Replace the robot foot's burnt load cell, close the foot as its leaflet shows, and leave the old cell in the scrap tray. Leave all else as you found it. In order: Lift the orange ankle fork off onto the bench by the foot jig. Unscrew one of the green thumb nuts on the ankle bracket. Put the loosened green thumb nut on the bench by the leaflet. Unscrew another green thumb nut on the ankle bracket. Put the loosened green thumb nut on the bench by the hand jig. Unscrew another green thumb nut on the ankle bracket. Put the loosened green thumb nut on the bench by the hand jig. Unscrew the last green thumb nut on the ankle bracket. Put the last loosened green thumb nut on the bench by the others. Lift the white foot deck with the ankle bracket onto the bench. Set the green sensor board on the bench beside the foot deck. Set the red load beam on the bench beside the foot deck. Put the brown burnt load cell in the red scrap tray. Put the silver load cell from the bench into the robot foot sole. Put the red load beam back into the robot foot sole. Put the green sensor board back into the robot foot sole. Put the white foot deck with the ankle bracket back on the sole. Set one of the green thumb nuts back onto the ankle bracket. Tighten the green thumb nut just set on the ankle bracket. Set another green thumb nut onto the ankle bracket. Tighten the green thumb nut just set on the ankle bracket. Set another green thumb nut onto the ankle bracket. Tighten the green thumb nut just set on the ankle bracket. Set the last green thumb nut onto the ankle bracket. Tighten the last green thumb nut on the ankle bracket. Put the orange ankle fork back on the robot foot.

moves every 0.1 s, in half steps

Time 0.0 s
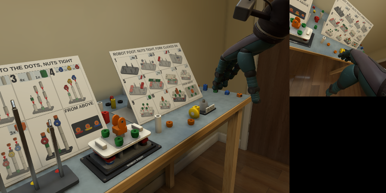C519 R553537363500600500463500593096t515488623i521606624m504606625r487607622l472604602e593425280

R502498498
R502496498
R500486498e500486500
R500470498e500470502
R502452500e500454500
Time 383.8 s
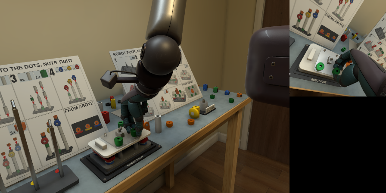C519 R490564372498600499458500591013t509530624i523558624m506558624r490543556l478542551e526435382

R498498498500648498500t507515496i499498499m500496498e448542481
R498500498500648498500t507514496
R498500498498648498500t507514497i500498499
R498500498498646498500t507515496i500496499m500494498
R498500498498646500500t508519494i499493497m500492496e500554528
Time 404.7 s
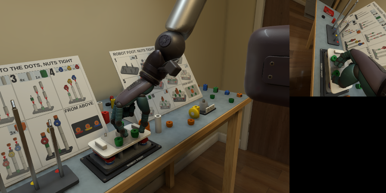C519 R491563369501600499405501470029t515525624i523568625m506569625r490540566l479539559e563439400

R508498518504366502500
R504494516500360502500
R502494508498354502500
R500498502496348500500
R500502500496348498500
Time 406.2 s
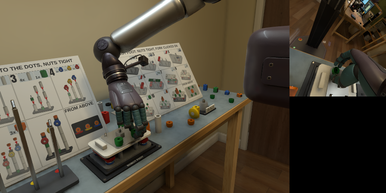C519 R491564371500600500549500413025t515526624i523566626m506567625r490540566l479539559e551472406

Rt500504500i500495500m500495500
Rt500504500i500496500m500495500
Rm500496500
Rt500501500
Rt501510497i499494498m500496498r500500499l500500499
Rt502523492i498488496m499491496r500500497l500500497
R502500500500510500500t503530488i498485494m499487494l501500497
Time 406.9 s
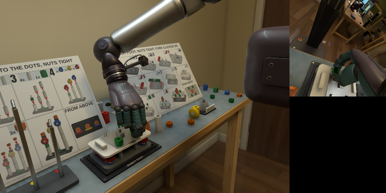C519 R491564371500600500549500413016t515531624i523561625m506562625r490540565l479539558e551472406

R504498500500530500500t503528489r500500497
R506498498500560500500i498484494m500487494r500500497l501501498
R506498498500594500500t503526490i497486495m500488495l500500498
R506498498500622500500t503523491i497487495m500489495r500500497l500500498e612486515
R506498498500638502500t503520493i497490497m500491497r500500497l500500498
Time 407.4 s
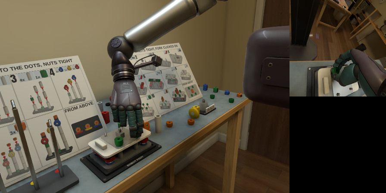C519 R492564371500600501506501400014t514532624i524560625m506561625r491540561l479539555e563470408

R504498498500644502500t504517494i498491497m500493497l500501498
R502498496500646502500t504515495i498492497m500494497r500501497l500501498
R502500496498646502500t503513497i498493498m499494498l500501498
R500500494498640502500t503512497
R500500492498636502500t503515496i499492498r499501499l500501499
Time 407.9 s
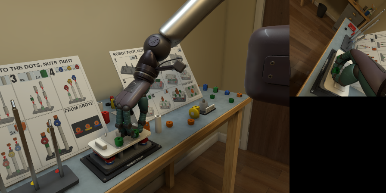C519 R492565371501600501420501440015t514530624i523560625m506561625r491541557l479541552e574453406

R498498494498636502500i499493498m500494498e317340408
R498496500500642504500i499495498m500495498r499501499
R498494508504646502500t502513496i500501500m500496498r500502499
R500496514506650500500t502511497i500501500m500497499e329462398
R504498516506650498500t499502499i501502501e355486408
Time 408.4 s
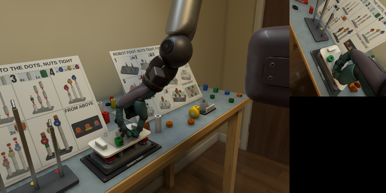C519 R490564369499600497406500533004t518539622i523555624m506560625r490543556l478541551e539431388

R508500516506648496500t498501500i500499500m500496499e377502417
R512500510504646496500e399510427
R512500506504648496500e419518443
R512500504502648496500t495503499e438526461
R512500500500648496500t495502499i500501501m500497499r500499501l500500501e454534481
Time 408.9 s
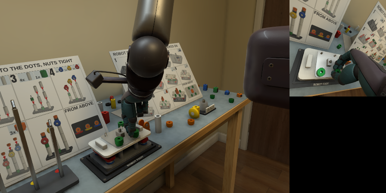C519 R489564372498600500480499598008t520535624i523554624m506561625r490543556l478541551e519433375

R512502498498646496500t495501500i501502501m500498500r500499502l501499502e468542500
R512502496498646498500m500499500r500499503l501499503e482546516
R510502496498646498500t496502500r500499504l501499503
R508502494496648498500t497502500i500501501l500499503
R506502496496648500500i500501500r500499503
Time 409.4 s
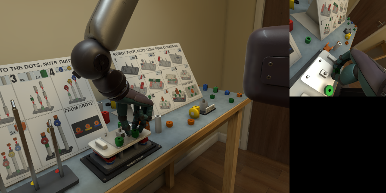C519 R491564372499600501573499568014t517531625i524557625m507562626r490541560l479540555e516441378

R506502496496646500500t499502499r500499502l500500502
R504502496498646500500r500499502
R504500496498644500500r500500502l501500502
R502500496498630500500
R500500494498610502500t499504500i499498500
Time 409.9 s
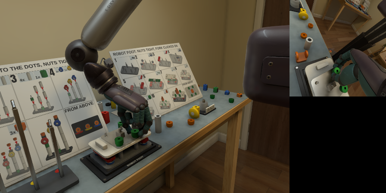C519 R492564372500600501597500475015t517530624i524558625m507563626r490541563l479540557e522449387

R498500494498572502500t500507499r500500499l500500499
Ri499497499r500500498l500500498
Rt500506498i499497499
R500500498500504500500t499504498i500498499
Rt499503499
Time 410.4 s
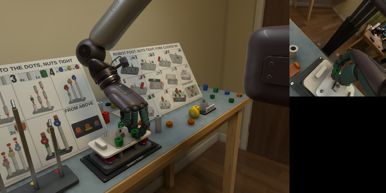C519 R492564371500600500584500446015t518531624i524559626m507563626r490541562l479540556e527450391

hold
Rr500500501l500500501
R500498498500496502500t499502500i500499500m500499500
R500498498500492502500t500500499i500501500m500501500r500500499l500500499
R500494498500474500500t500498500i500503500m500503500r500500499l500500499
R500490498500448500500t500495500i500504500m500504500
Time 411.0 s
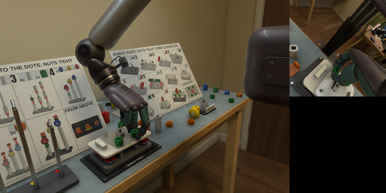C519 R491564371500600500586500449018t518530624i524561626m507564627r490540562l478540556e526450390

R502488498500416500500t499493500i500509500m500506499r500500502l500500501
R502490500500386500500t498496500i499508500m500504499l500500502
R502494500500364500500i499505500
R502496500500354500500t498500500r500500502l500500502
R502498500502350500500i500499500m500499500
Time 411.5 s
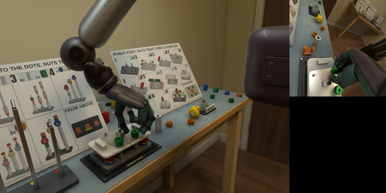C519 R491563371500600500598500522030t516525624i524569626m507569626r491540564l478540558e519445383

R502498500502348500500t499500500r500500502
R502498500502346500500l501500501
R502498500500346498500
R502496498500348500500
R502496498500348500500
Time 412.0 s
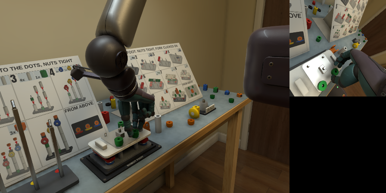C519 R491563372500600500529500596029t515525624i524568626m507568626r491540566l479540559e517436375

R504498496500348500500
R506498494500350500500e552468523
R506500492500352500500
R506498494500354500500e591484561
R508500494498356500500
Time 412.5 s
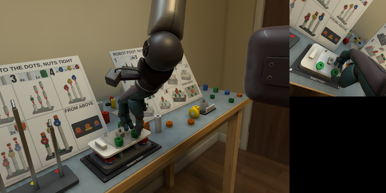C519 R490563371500600500432500574029t515525624i524568626m507568626r491540566l479540559e527429379

R508498496498354500500
R510500496498356500500
R510500494500358500500i501502500
R512502502500364500500
R512504510502368500500e707656606
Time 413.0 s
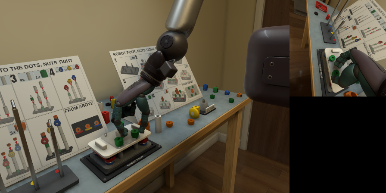C519 R490563368501600498401501483028t515525624i524568625m507568625r491540566l479540559e556435396

R508498520504372502500m500501500e669674582
R504494518502370504500e601666553
R502494510498362504500e528642532
R502496504496354502500e460612518
R500500500496350500500
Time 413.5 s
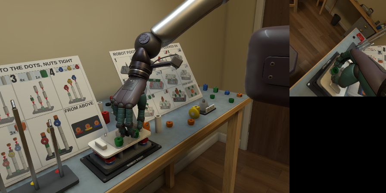C519 R491563371500600502456502410029t515525624i524568625m507569625r491540566l479540559e574464408

R500504498496358498500
R500506496496372498500
R500506496498404498500
R500502496498442498500
hold
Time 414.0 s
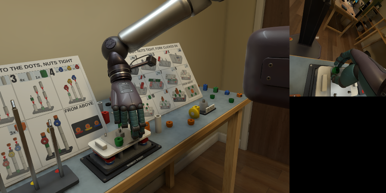C519 R491564371499600500534501406029t515525624i524568625m507569625r491540566l479540559e555471407

R502500498
hold
hold
Rt500505500i500493500m500495500
Ri500490500
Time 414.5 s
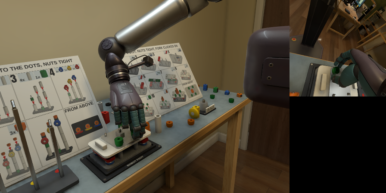C519 R491565371500600500537500407024t515527624i524565625m507567626r491540566l479540559e554471406

Rt500505500i500495500m500495500
Rt500505500i500496500m500494500
Ri500500499
Rt500506499i499495499m500497499
Rt501516495i498491497m499493496r499500498l500500498
Rt502525490i498486496m499489494r500500497
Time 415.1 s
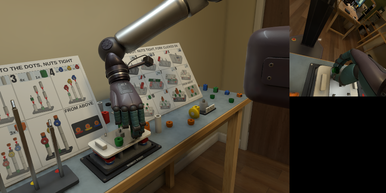C519 R491565371500600500537500407015t515531624i523561625m506562625r490540565l479540558e554471406

R502498500500504500500t502526489i498486495m499488494l500500497e506510502
R502498498500524500500t502526489i498485495m499487494r500500497
R502498498500548500500r500500497l501501498
R502498498500582500500t502525490l501501498
R502498498500610500500t503526490m500486494r500500497l500501498
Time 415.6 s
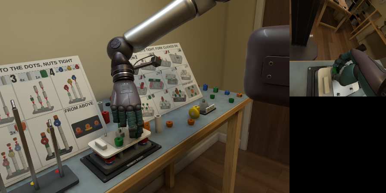C519 R491565371501600500508500400012t513533624i525559625m505561625r490540561l479541555e560471407

R502498498500628502500e610470507
R500498500500636502500t505525490m500488495r500501497l500500498
R500498500500638502500
R500498500500638502500t506523491i496488495m500489495l500501498
R500500498500636502500t506522492r499501498
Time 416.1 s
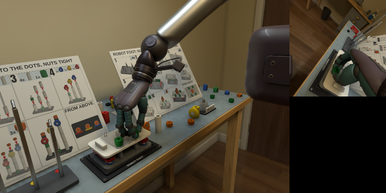C519 R492565371501600500425501434012t513532624i524559625m505561625r491541557l478541552e576460407

R500498496500636502500t506521493i497489496m501490496
R500498496500636502500t506522492r499501499l500500499e317340408
R498496500502638502500t507525491i498489496m500490496r500501499
R500498506504640502500t510525491i498493497
R502500496500486500500t513523492i499496498m499491496e518510510
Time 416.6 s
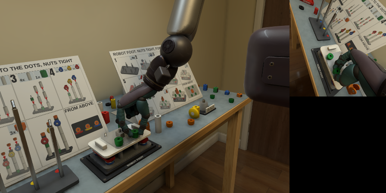C519 R491565370499600498402500521013t511531624i523555624m506561625r490542556l478542551e546432392

R502498494
hold
hold
hold
R500498494502496500500t501523491i498491497m500489495
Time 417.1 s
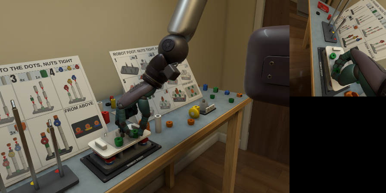C519 R491565370500600498401500489011t519532624i524556624m506560625r490543556l478542551e556436397

R500498494500514498500t500524491
R500500494500532498500t500525491i497490497m500488495
R500500494500544498500t500525491
R500500494500546498500t500523491i498492497m499489495
R500500496500534498500t500521493i499494498m499490496
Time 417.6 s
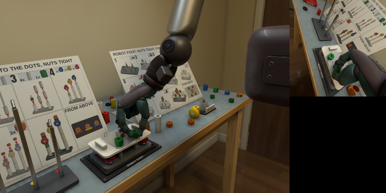C519 R491565370500600498401500512011t517532624i523555625m506561625r490543556l478542551e547432392

Rt501518494i499495498m499491496
Rt501516495i499496499m500491496
Rt501514495i499497499m500492496
Rt500514496m500492497
Ri499497499
R502498498500510500500t501517495i499496499m500490496
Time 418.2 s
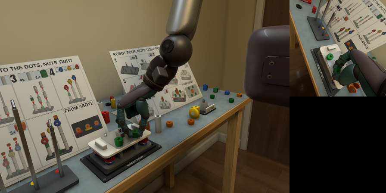C519 R491565370500600498402501518012t516532624i523556625m506562626r490543556l478542551e544431390

R502500498500526500500t501518494i499496498e474498486
R502500498500540500500t501517494
R500500498500548498500t501515495m500491496
R502498498502542498500
Rt501518494i499495499m499488495
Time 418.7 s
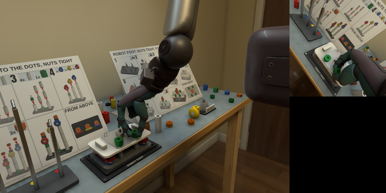C519 R491565370500600498409501542012t515532624i523556624m506562626r490543556l478542551e537430386

Rt502519493
R502500498500506500500t502520493i499494498m499487494
hold
Rt502518494i499495498m500488495
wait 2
R502498498500504500500
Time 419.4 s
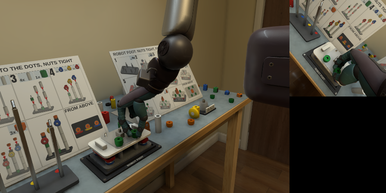C519 R491565370500600498411501546011t515533624i523555625m505562626r490543556l478542551e535430385

R502498498500524500500e482500490
R502498498500546498500
R502498498500564498500
R504498498500572498500i499496499m500487495
R504498498500576498500t501517494e450506465
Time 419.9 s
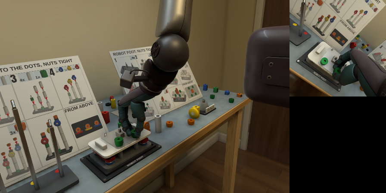C519 R490565370500600498428502570011t515533624i524556625m505563626r490543556l478542551e528430381

R504500498500576498500m500488495
R504500496500576496500t501515495
R506500496500576496500t501514495i499496498m500489495
R506500496500578496500t501513496i499496499
R506500496500578498500t500512496e472518486
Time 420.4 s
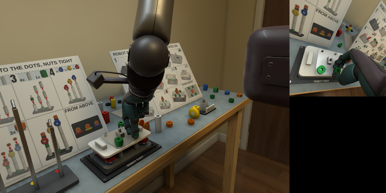C519 R490565370500600498473502596011t515534624i524557625m506564626r490543556l478542551e520432375

R506498494500578498500t500515495i498494498m500485494
R506500494500578498500
R506500494498576496500m500486495
R506500494498576496500m500487495
R506500494498578498500
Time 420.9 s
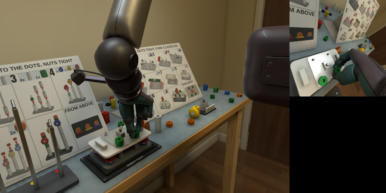C519 R490564370500600499526501597011t515534624i524557625m506564626r490543556l478542551e516436374

R506500494498578498500
R504500492498578498500
R504500492498576498500t500513496
R504500492498576498500
R502502492498578498500
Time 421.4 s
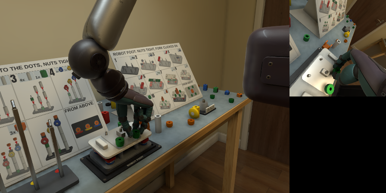C519 R491564371500600499572501570011t515534624i524557625m506564626r490543556l478542551e515441377

R502502492498578498500i499494498m500487495
R502502492498578500500t499512496
R500502492498576500500t499511496i499494498
R500500492498576500500i498495498
R500500490498578500500t499510497m499488495
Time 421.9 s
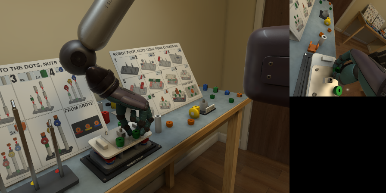C519 R491564371501600499597500524011t516535624i525557625m507564627r490543556l478542551e517445381

R498500490498578500500
R498500490498578500500t499512496i498493498m498484493
R498500490498578500500t499513496
R496500490498578500500
R496500488498574500500t498512496
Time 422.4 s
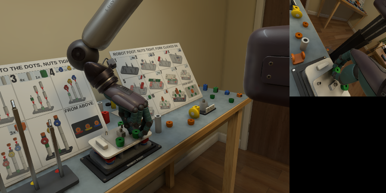C519 R492564371501600499596499471011t517535624i525558626m506564626r490543556l478542551e522449387

R494500488498554500500m500487494
Rt497511496
hold
Rt497510497i498494498m500488494
Rm499486494
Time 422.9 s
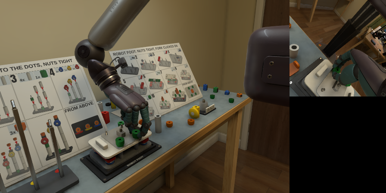C519 R492564371501600499587499450012t516534624i525557626m507564626r490543556l478542551e525450390

Rt498511496m499485493
R494500488500500502500t499506498i499497499m499492497
R494498488502496502500t500501500i499500500m500500501
R494494486504478502500t500498500i500502500m500502500
R494490488502454500500t499496500i500504500m500504500
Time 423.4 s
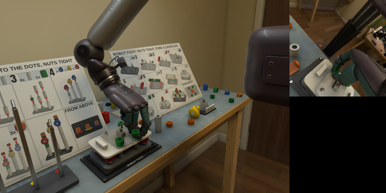C519 R492564371501600500588500452015t517532624i526560626m507565627r490543556l478542551e525449389

R496488492502422500500t498492500i500509499m500507499r500499502l500499501
R500490498500392500500t497495499i499510499m500504499r500498506l501497503
R502492502500372500500t499496500i499509499r500499505l501498505
R502496502500360498500t500499500i498502500r500499503
R502496502500356498500m500499500r500500502l500500502
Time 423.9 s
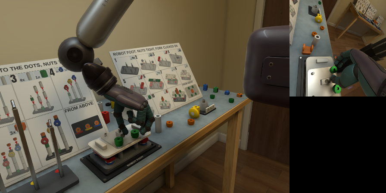C519 R491563370500600500598500522031t515524624i524571625m507570625r490541561l479539555e517445381

R502498502500354498500i499497500r500500502l500501503
R502498502500354498500r500500502
R502498502500354500500r500500502l500500503
R502498500500354500500r500500502
R502500500500352500500r500500502e520458488
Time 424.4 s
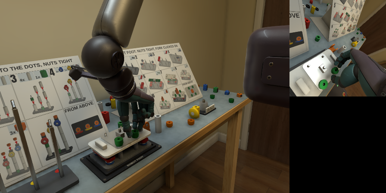C519 R491563371500600500533499594029t515525624i523569625m507569626r490541564l478539559e516435374

R504504498500360498500r500500502l501500501
R506508498500372498500
R506508496500400500500
R508506496500438500500
hold
